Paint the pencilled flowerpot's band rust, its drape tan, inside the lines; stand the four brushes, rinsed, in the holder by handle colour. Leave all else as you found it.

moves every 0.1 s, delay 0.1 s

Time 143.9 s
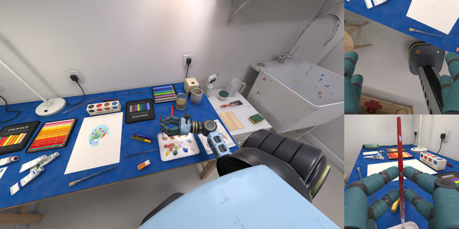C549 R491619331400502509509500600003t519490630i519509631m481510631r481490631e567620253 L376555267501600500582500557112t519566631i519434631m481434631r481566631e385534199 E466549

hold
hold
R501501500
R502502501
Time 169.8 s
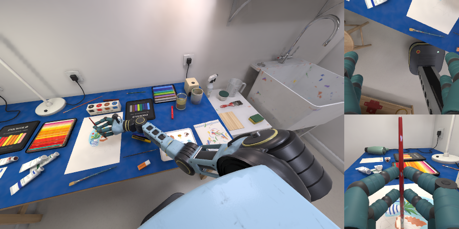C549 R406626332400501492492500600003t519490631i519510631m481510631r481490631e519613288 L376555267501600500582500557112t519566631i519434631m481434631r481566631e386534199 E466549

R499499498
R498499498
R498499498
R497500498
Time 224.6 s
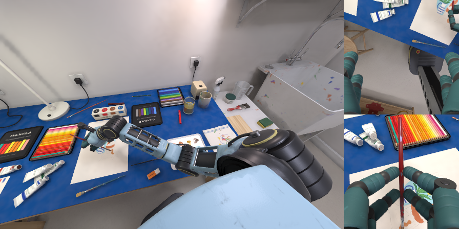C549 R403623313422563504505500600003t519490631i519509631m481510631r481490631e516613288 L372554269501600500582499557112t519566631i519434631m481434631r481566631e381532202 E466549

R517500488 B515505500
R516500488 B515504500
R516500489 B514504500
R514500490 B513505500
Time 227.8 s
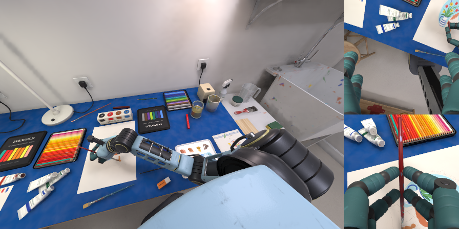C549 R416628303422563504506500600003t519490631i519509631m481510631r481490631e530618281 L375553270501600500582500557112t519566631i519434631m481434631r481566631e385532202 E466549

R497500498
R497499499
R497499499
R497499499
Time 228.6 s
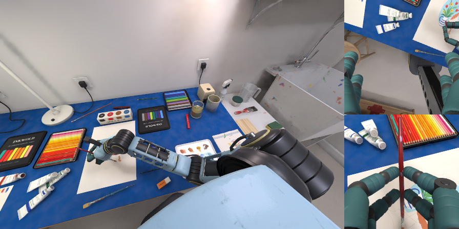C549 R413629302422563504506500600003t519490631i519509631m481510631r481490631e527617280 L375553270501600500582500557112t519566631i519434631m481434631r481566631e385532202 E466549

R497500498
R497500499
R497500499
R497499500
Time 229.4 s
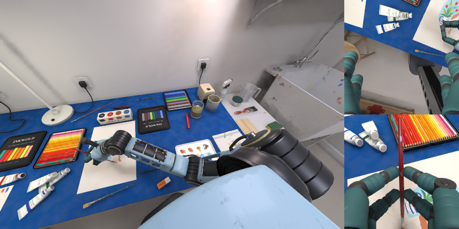C549 R411629302422563504506500600003t519490631i519509631m481510631r481490631e525617280 L375553270501600500582500557112t519566631i519434631m481434631r481566631e385532202 E466549

R497500498
R497500499
R497500499
R497499499e497498504
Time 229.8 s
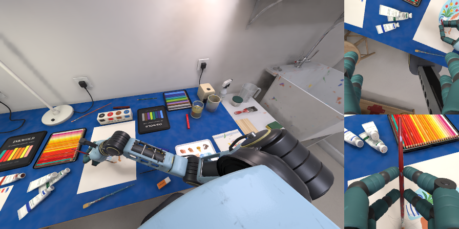C549 R409629301422563505506500600003t519490631i519509631m481510631r481490631e524616280 L375553270501600500582500557112t519566631i519434631m481434631r481566631e385532202 E466549

R497499499e498498508
R497500499e499497510
R497501499
Re499498507
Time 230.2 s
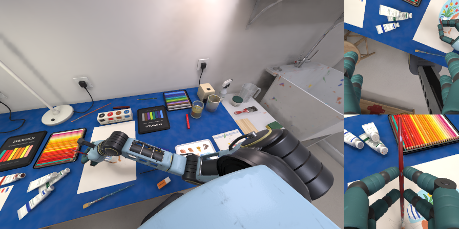C549 R408629301422563505506500600003t519490631i519509631m481510631r481490631e524615282 L375553270501600500582500557112t519566631i519434631m481434631r481566631e385532202 E466549

R500499499499500501500
R501499499
hold
hold
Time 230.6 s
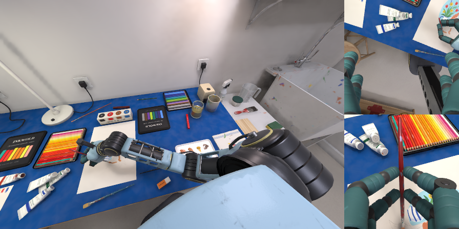C549 R407629301422562504506501600003t519490631i519509631m481510631r481490631e524615283 L375553270501600500582500557112t519566631i519434631m481434631r481566631e385532202 E466549

R500500501
R499500503
R499500504
R499499505
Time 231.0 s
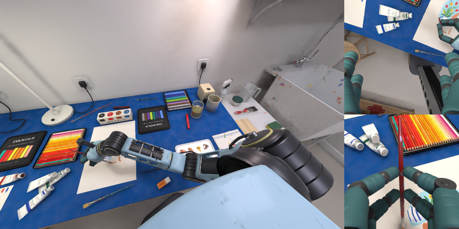C549 R407629301422562504506501600003t519490631i519509631m481510631r481490631e523615284 L375553270501600500582500557112t519566631i519434631m481434631r481566631e385532202 E466549

R499499502
R499499499
R499499495
R500499494
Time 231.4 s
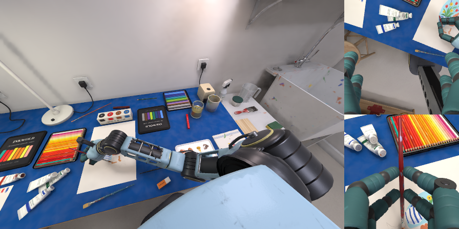C549 R406629302422562504506501600003t519490631i519509631m481510631r481490631e522615284 L375553270501600500582500557112t519566631i519434631m481434631r481566631e385532202 E466549

R501499493
R502499494
R503499497
R504499500
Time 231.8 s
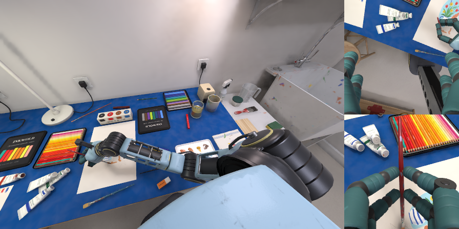C549 R406629300422562504506501600003t519490631i519509631m481510631r481490631e523615283 L375553270501600500582500557112t519566631i519434631m481434631r481566631e385532202 E466549

R506499502
R507499502
R507499502
R506499502
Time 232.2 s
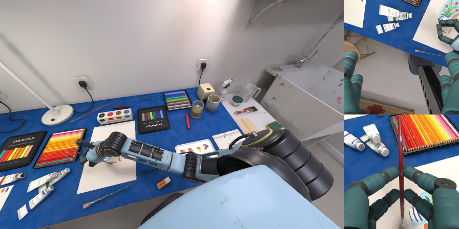C549 R408629300422562504506501600003t519490631i519509631m481510631r481490631e524615283 L375553270501600500582500557112t519566631i519434631m481434631r481566631e385532202 E466549

R506499501
R506500501
R507500500
R507499500
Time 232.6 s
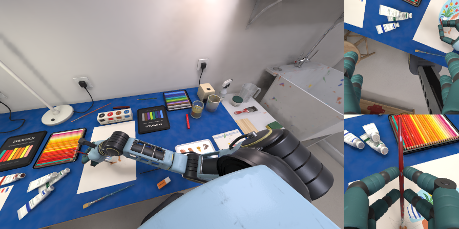C549 R409629301422562504506501600003t519490631i519509631m481510631r481490631e525616283 L375553270501600500582500557112t519566631i519434631m481434631r481566631e385532202 E466549

R507498500
R507498500
R507499500
R507499500
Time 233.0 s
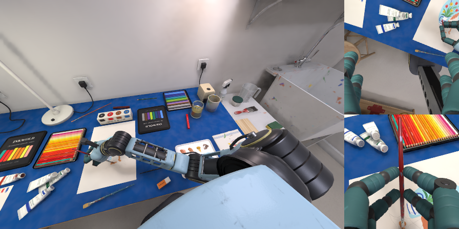C549 R411629301422562504506501600003t519490631i519509631m481510631r481490631e527617283 L375553270501600500582500557112t519566631i519434631m481434631r481566631e385532202 E466549

R506500501
R506500501
R506500502
R506500502
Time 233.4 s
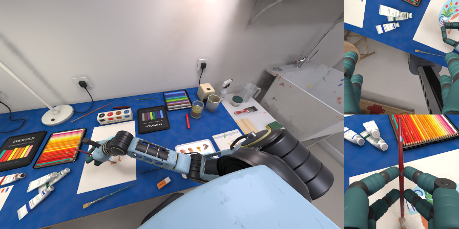C549 R413629301422562504506501600003t519490631i519509631m481510631r481490631e529617283 L375553270501600500582500557112t519566631i519434631m481434631r481566631e385532202 E466549

R506500502
R507500501
R507499501
R507499501
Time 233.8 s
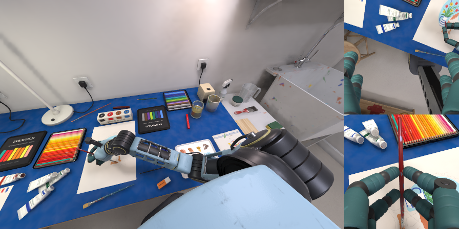C549 R415629302422562504506501600003t519490631i519509631m481510631r481490631e530617283 L375553270501600500582500557112t519566631i519434631m481434631r481566631e385532202 E466549

R507499500
R507499499
R506500497i500495498m500496499
R505500497
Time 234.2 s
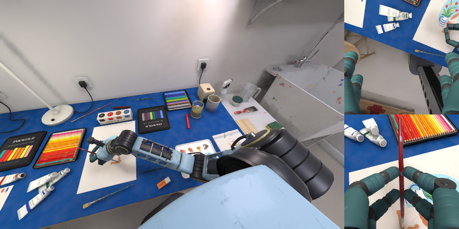C549 R417629302422562504506501600003t519490631i519509631m481510631r481490631e532618283 L375553270501600500582500557112t519566631i519434631m481434631r481566631e385532202 E466549

R503500499
R502499502
R501499504
R502499504
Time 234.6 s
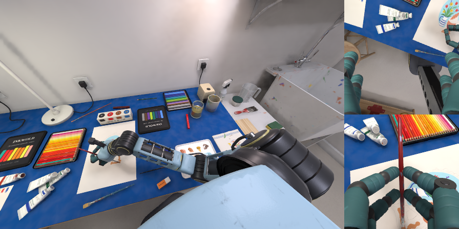C549 R417629302422562504506501600003t519490631i519509631m481510631r481490631e532618283 L375553270501600500582500557112t519566631i519434631m481434631r481566631e385532202 E466549

R503499504
R505499504
R505499504
R506499503
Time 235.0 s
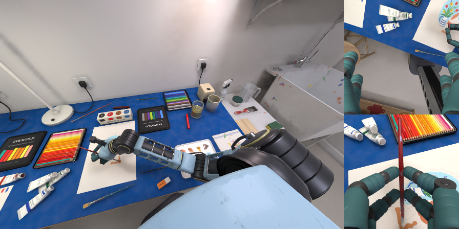C549 R418629303422562504506501600003t519490631i519509631m481510631r481490631e533618284 L375553270501600500582500557112t519566631i519434631m481434631r481566631e385532202 E466549

R505500503
R505500503
R504500504
R503500504
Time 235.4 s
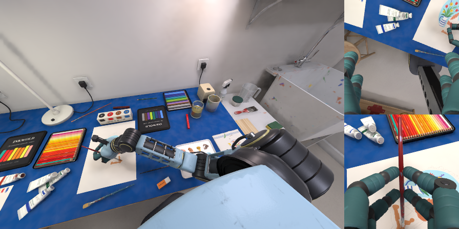C549 R419629304422562504506501600003t519490631i519509631m481510631r481490631e534618284 L375553270501600500582500557112t519566631i519434631m481434631r481566631e385532202 E466549

R500500503
R498500501
R496500501e496497504
R496499501
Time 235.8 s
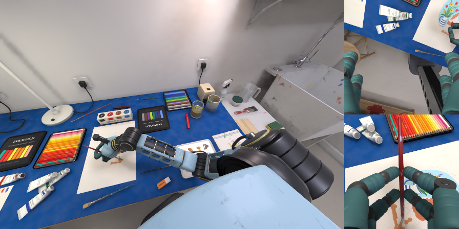C549 R419629305422562504506501600003t519490631i519509631m481510631r481490631e533618285 L375553270501600500582500557112t519566631i519434631m481434631r481566631e385532202 E466549

R496499503
R497500503
R497500504
R497499504
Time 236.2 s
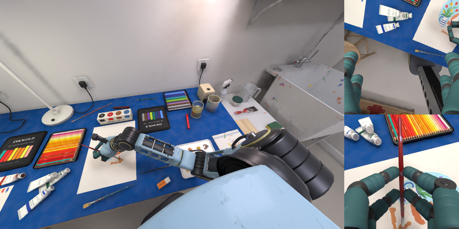C549 R417630306422562504506501600003t519490631i519509631m481510631r481490631e532617286 L375553270501600500582500557112t519566631i519434631m481434631r481566631e385532202 E466549

R496499504
R497499504
R497499503
R498499503
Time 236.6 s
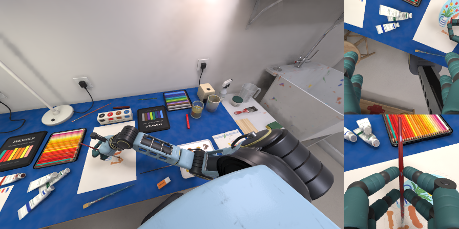C549 R416630308422562504506501600003t519490631i519509631m481510631r481490631e531617287 L375553270501600500582500557112t519566631i519434631m481434631r481566631e385532202 E466549

hold
hold
hold
hold
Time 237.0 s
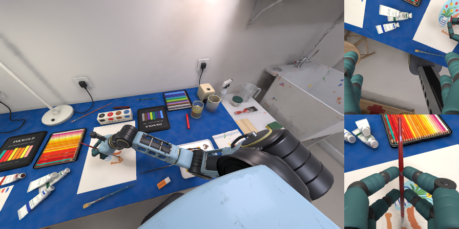C549 R415630308422562504506501600003t519490631i519509631m481510631r481490631e530616287 L375553270501600500582500557112t519566631i519434631m481434631r481566631e385532202 E466549

R501499502
R500499504
R499499506
R499499506
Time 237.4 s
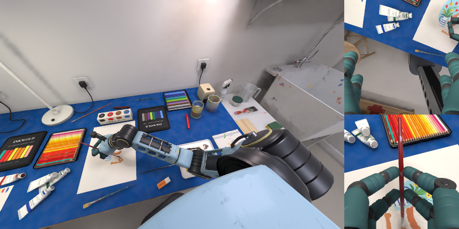C549 R415630309422562504506501600003t519490631i519509631m481510631r481490631e530616288 L375553270501600500582500557112t519566631i519434631m481434631r481566631e385532202 E466549

R500499505
R500499504
R499499502
R498499500
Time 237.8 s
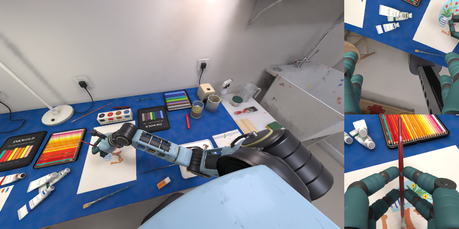C549 R414629311422562504506501600003t519490631i519509631m481510631r481490631e529616288 L375553270501600500582500557112t519566631i519434631m481434631r481566631e385532202 E466549

R498499499
R498499498
R498499498
R498499497
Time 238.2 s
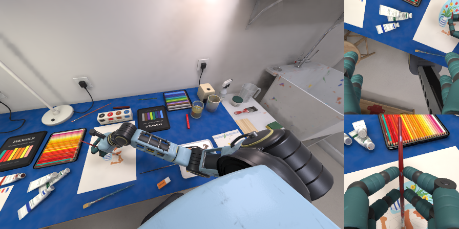C549 R413629311422562504506501600003t519490631i519509631m481510631r481490631e528615288 L375553270501600500582500557112t519566631i519434631m481434631r481566631e385532202 E466549

R500499496
R502499495
R504499495
R504499495
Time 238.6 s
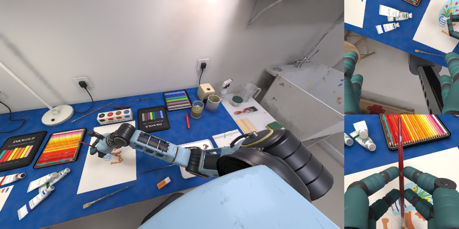C549 R413629310422562504506501600003t519490631i519509631m481510631r481490631e528616287 L375553270501600500582500557112t519566631i519434631m481434631r481566631e385532202 E466549

R504499495
R504500494
R504499494
R503499494
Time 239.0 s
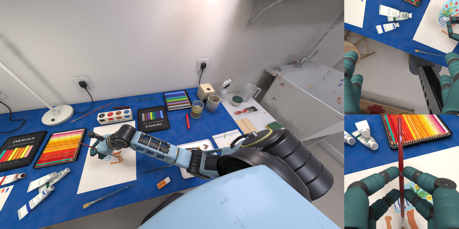C549 R414629308422562504506501600003t519490631i519509631m481510631r481490631e529616286 L375553270501600500582500557112t519566631i519434631m481434631r481566631e385532202 E466549

R502499494
R502500494
R502500494
R502500495
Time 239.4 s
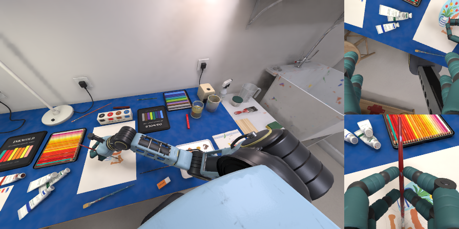C549 R414629306422562504506501600003t519490631i519509631m481510631r481490631e530617285 L375553270501600500582500557112t519566631i519434631m481434631r481566631e385532202 E466549

R502500494
R501500494
R500499494
R499499494
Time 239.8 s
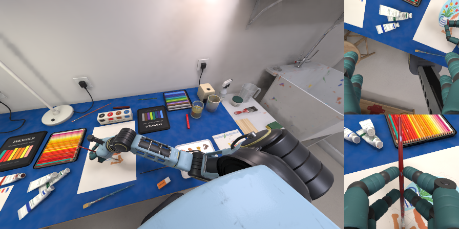C549 R415630304422562504506501600003t519490631i519509631m481510631r481491631e530617284 L375553270501600500582500557112t519566631i519434631m481434631r481566631e385532202 E466549

R498499495
R497499495
R497499496
R497499497
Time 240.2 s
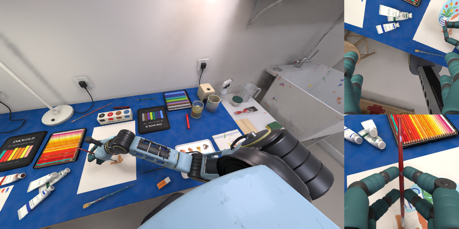C549 R413629302422562504506501600003t519490631i519509631m481510631r481491631e529617284 L375553270501600500582500557112t519566631i519434631m481434631r481566631e385532202 E466549

R498499498
hold
hold
hold
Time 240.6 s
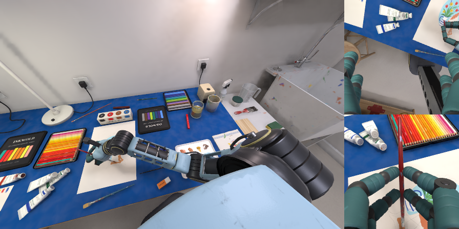C549 R412629302422562504506501600003t519490631i519509631m481510631r481491631e528617283 L375553270501600500582500557112t519566631i519434631m481434631r481566631e385532202 E466549

R502499500
R503497500
R505493500
R508488500
